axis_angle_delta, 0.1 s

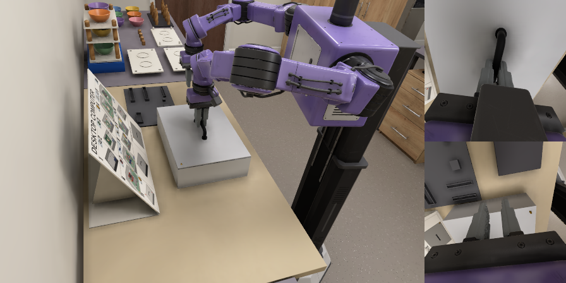R 441 -229 155, 0 0 -100, -98 -22 0, 24. L 422 -14 122, 0 0 -100, -97 -22 0, 11. Base. Camera 515 856 740, -12 -77 -62, -99 9 8

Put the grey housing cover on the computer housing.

right position: 0.0 0.0 0.0
left position: 0.0 -0.1 0.0; rotation: -0.52 0.30 -0.80 0.1; gripper: 3.0
base: 0.0 0.0 0.0
